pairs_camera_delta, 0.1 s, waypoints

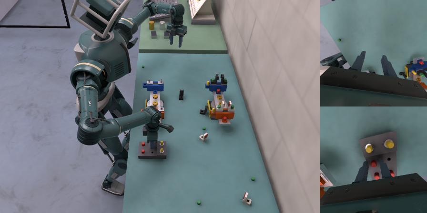R -38 183 1336, -2 71 70, 1 70 -71, 32. L 94 -379 1635, -1 71 70, 86 36 -35, 47. Base. Camera 1110, 2 -71 -70

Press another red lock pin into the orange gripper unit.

R: position x=+0 y=+0 z=-1 rotation rx=+0.0 ry=+0.3 rz=+0.2 | L: position x=-1 y=-1 z=+0 | base forward=+0 left=+0 turn_left=+0.0
